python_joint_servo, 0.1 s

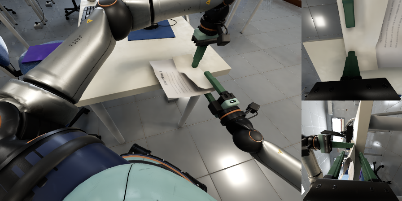R joints 50 43 -78 121 -33 -30 0, 476 15 752, 70 71 1, 0 1 -100, 45. L joints 99 11 -91 60 -84 96 -87, 543 73 753, 1 2 -100, -70 71 0, 0. Torso joints 76. Camera 102 35 1084, 49 27 -83, 49 -87 0
right.servo_j([0.864, 0.751, -1.362, 2.119, -0.573, -0.519, 0.001])
right.gripper.move(0.045)
left.servo_j([1.736, 0.195, -1.585, 1.042, -1.461, 1.674, -1.512])
left.gripper.move(0.000)
torso.move(0.076)

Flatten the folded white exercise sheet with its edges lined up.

right.servo_j([0.882, 0.696, -1.367, 2.058, -0.560, -0.513, -0.007])
left.servo_j([1.732, 0.195, -1.587, 1.043, -1.461, 1.671, -1.511])
